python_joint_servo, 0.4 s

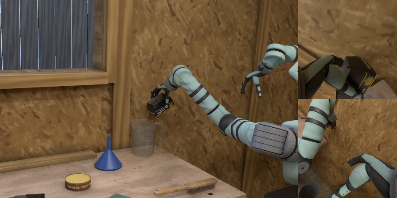R joints 151 49 -85 107 -109 106 -125, 406 9 306, 0 0 -100, 100 0 0, 81, tips 13 -10 103, 18 89 104, 3 89 105. L joints 98 -4 57 84 106 107 120, 689 289 231, 27 3 -96, -95 -18 -27, 66, tips 13 5 105, 18 -72 105, 4 -74 105. Torso joints 175. Camera -699 1206 568, 83 -52 -19, -52 -85 4
right.servo_j([2.640, 0.863, -1.475, 1.859, -1.901, 1.844, -2.175])
right.gripper.move(0.081)
right.move_thumb(0.013, -0.010, 0.103)
right.move_index(0.018, 0.089, 0.104)
right.move_middle(0.003, 0.089, 0.105)
left.servo_j([1.709, -0.067, 0.998, 1.472, 1.854, 1.873, 2.101])
left.gripper.move(0.066)
left.move_thumb(0.013, 0.005, 0.105)
left.move_index(0.018, -0.072, 0.105)
left.move_middle(0.004, -0.074, 0.105)
torso.move(0.175)

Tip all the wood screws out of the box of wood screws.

right.servo_j([2.640, 0.864, -1.474, 1.861, -1.901, 1.844, -2.174])
left.servo_j([1.710, -0.066, 0.999, 1.476, 1.851, 1.879, 2.095])
left.gripper.move(0.051)
left.move_thumb(0.015, -0.031, 0.105)
left.move_index(0.017, -0.051, 0.102)
left.move_middle(0.004, -0.064, 0.104)
